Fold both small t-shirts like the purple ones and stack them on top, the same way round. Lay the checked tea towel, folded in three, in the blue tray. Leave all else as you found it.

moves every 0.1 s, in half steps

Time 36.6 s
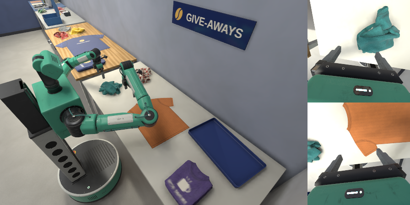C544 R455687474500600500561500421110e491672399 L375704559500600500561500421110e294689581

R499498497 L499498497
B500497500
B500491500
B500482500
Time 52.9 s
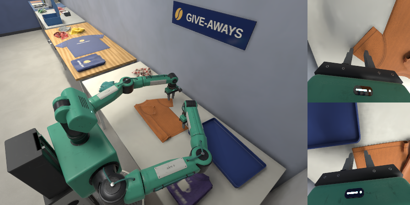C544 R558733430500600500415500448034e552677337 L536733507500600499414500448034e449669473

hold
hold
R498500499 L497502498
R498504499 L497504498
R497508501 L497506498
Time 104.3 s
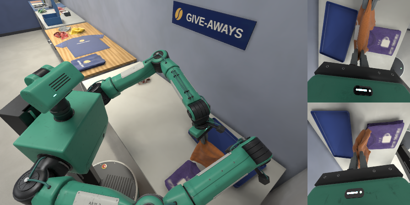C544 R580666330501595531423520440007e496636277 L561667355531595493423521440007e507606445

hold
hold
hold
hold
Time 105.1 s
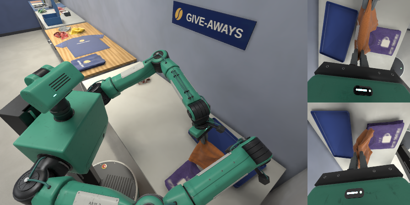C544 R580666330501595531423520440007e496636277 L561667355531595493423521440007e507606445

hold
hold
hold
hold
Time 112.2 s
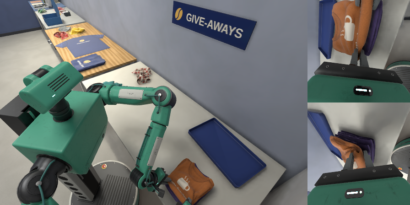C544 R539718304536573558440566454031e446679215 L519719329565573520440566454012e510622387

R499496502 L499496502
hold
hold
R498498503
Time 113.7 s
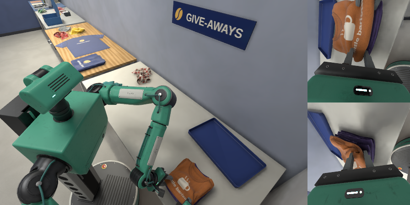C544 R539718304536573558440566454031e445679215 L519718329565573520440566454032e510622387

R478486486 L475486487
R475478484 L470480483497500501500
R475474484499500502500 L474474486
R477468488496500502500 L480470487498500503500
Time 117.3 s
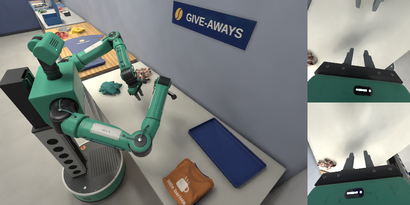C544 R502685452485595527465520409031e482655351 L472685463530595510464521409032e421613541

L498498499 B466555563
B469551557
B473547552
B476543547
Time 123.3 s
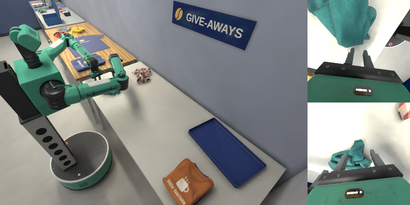C544 R413719562501600499597499475071e441662473 L367723552500600500431500428028e299641610

R495546508 L499528490e513512499
R499536502 L500518493e507508500
R498520499 L499508494e502508501
Le503504499
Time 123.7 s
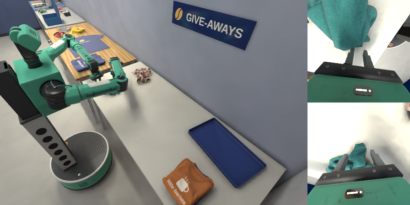C544 R412726564501600500597499475071e439666474 L368726551501600500431500428028e301643609

hold
hold
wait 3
L502498497
hold
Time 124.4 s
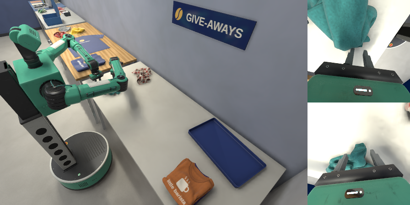C544 R412726564501600500597499475071e439666474 L368726551501600500431500428028e302643609

hold
hold
R499504497 L499502497
R499510497 L499508497
R499518497 L502514497
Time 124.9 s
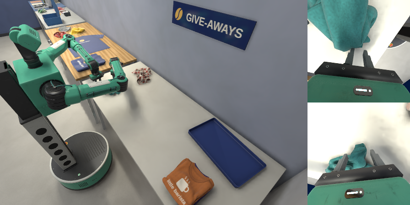C544 R413727564501600500597499475071e439667474 L368728551501600500431500428028e302644609

R499520497 L504518498
R500522496 L506520499
R499520497 L504522498
R499520497 L502520497
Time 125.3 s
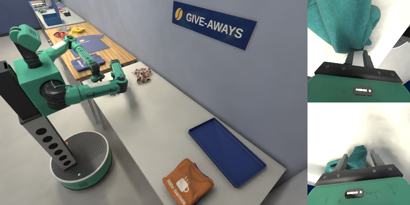C544 R413732564501600500597499475071e438669474 L369733551500600500431500428028e303647609

R500520500 L501518498
R501520498 L503518499
R501518498 L504518500
R501514498 L503514499
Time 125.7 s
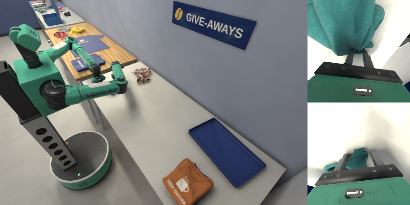C544 R413737564501600500597499475071e437671474 L370737551501600500431500428028e304649609

R498510499 L501510498
L499510497
hold
hold
hold
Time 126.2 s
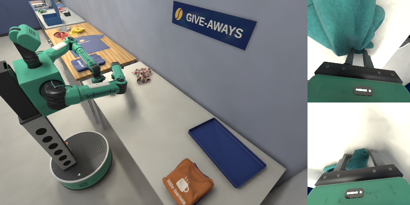C544 R413738564501600500597499475071e437672475 L370737551501600500431501428028e304649609

R501498498500500500460 L499510497499500502472
R501498498500500500460
R499498497502500501460
R499498497502500501490
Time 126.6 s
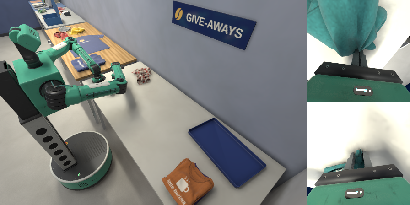C544 R413738564500600500597500475019e437672475 L370737551502600500431501428002e305649609

R499498497500500500491
R499498497500500500490
R501498498500500500490
R501498498500500500492
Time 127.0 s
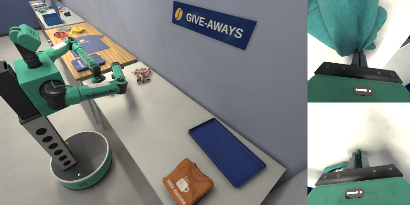C544 R413738564500600500597500475011e437672474 L370737551502600500431501428002e304649609

R499498497500500500494
hold
hold
hold
hold
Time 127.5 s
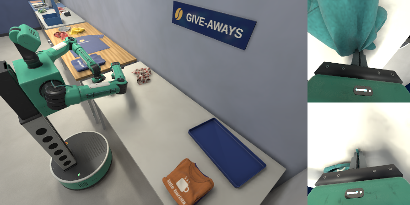C544 R413738564500600500597500475005e437672474 L370737551502600500431501428002e304649609

R501498498500500500490
hold
hold
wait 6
R504486498500508500500 L494498501501504503500
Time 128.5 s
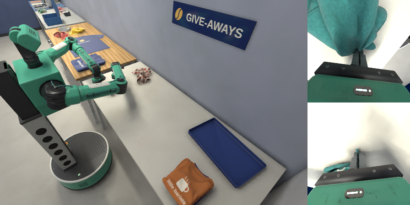C544 R413738564500600500597500475004e437672474 L370737551502600500431501428002e304649609

R510472495500518500500 L492484505501510503500
R516456489500526500500 L494462506499516502500
R521446485500532500500e509490496 L497444505499518502500e487462501
R526440481500536500500e518478483 L496440510500520500500
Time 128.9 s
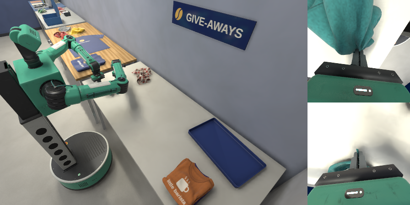C544 R416729562500600500591499458004e440669472 L369730553501600499424500435002e302645609

R528442478500536500500 L497442512500520500500
R528442475500538500500 L497444512500520500500
R524446473500538500500 L498446511502522501500
R524446473503536499500 L501448510502522501500
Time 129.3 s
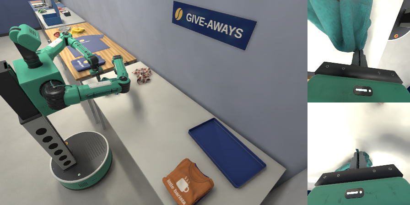C544 R422717558501600500575500434004e445663467 L369718556501600500415501448002e297638610

R524448470503536499500 L505448508503524499500
R526448467504536498500 L506448509506526499500
R528448463504536498500 L507448512506526499500e495470497
R532448461505536496500 L510448514506526499500
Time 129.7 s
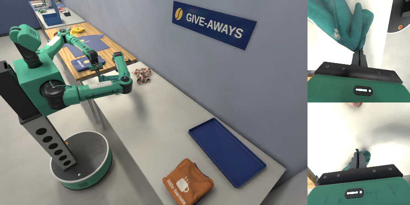C544 R427707551502600503555501417004e450659460 L371706558503600502406504465002e295632609

R532448461505536496500 L514448516506528499500
R531450458505536496500 L514450519506528499500
R532452454505536496500 L513452520507528500500
R533452452505536496500 L514456519507528500500
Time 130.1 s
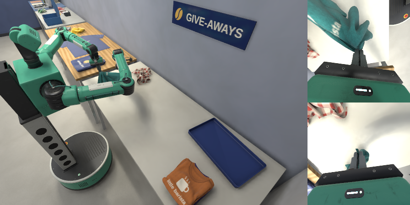C544 R432696543506600506531504405004e454654451 L375695562507600504401508485002e293627609

R537450450505536496500 L514456519507528500500
R540450449505536496500 L513458520507528500500e498478496
R542450449505538496500 L510458521509528501500
R542452446505538496500 L509458520511528502500
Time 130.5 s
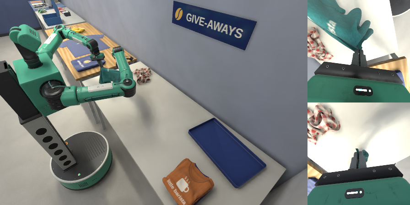C544 R437686534509599509505508400004e458650442 L380685566513599506401512506003e293623608

R544454443505536496500 L508458521511530505500
R542454441507536497500 L509458523513530506500
R529454447508536498500e511462443 L518452516512530500500e512490496
R528456442508536498500e508460439 L518454516510530499500e509482494
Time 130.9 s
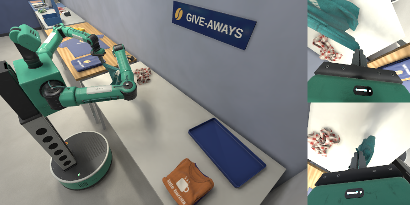C544 R444676523513598512478514403004e461645429 L384676569514599510405510530002e294620607

R528456437507536500500e507476438 L515458517510530499500
R530458431507536500500e505486432 L516460520512530500500
R532458428508536498500 L515462521513530501500
R533458422507536497500 L514464523514528504500
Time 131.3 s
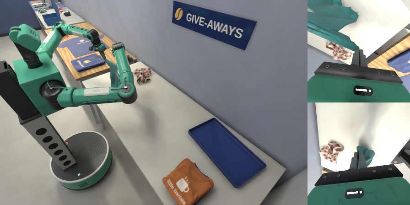C544 R449667511516597516454522414004e462640415 L389667572520597511415511552003e295616606

R536460421504536498500 L510466525514526504500
R535468430504530498500 L505472529514520504500
R528478445501522498500 L499482528513514506500
R522486462498514496500 L492492528
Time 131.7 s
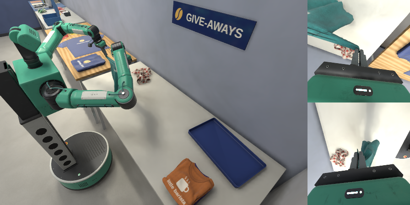C544 R453661499519597518438526426004e461639404 L393660573523597512426509567004e296615605

hold
hold
L487504520508496505500
hold
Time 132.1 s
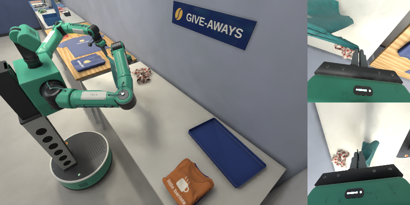C544 R453660499519596518437526427004e461639403 L394660574523597512427509568004e296615605

R514498483 L486502517
R514492483e500490496 L486494517e501488498
R512478484e499476497 L486482517e501474498
R512462484e499462497 L486466517e501460498
